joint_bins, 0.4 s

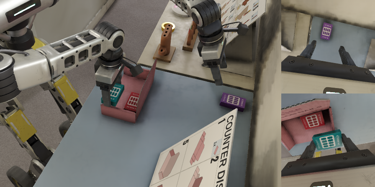R joints 100 8 -99 93 -80 82 -115, 398 36 87, 0 0 -100, 31 -95 0, 77. L joints 92 36 -86 67 72 -80 49, 637 269 132, 38 11 -92, 28 -96 0, 72. Torso joints 329. Base. Camera 818 -431 753, -38 57 -73, 81 58 3

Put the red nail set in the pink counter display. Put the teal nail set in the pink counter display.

126 107 129 114 128 128 135 170 116 109 130 78 127 148 100 166 128 128 128 128
